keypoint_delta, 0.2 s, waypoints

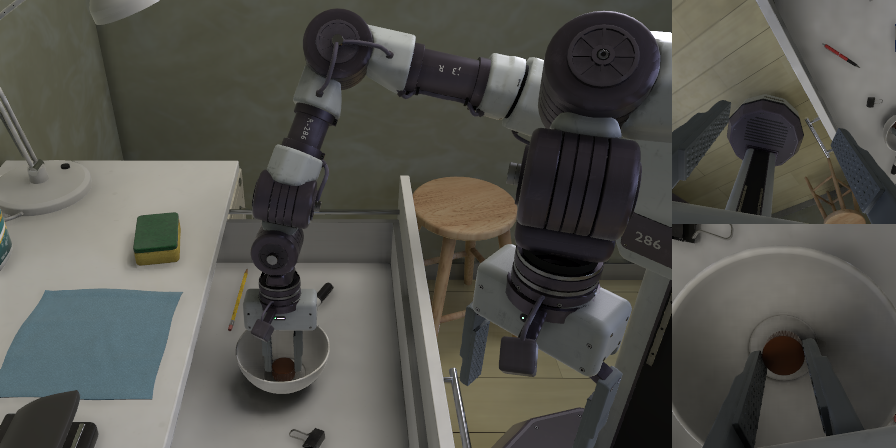R -87 808 763, 0 99 -14, -100 0 1, 36. L 167 466 398, 0 100 0, -70 0 71, 104. Camera 830, 0 57 82, 100 0 0

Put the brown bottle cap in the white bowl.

R500500500513500500487500500 L500500500500500500500501500
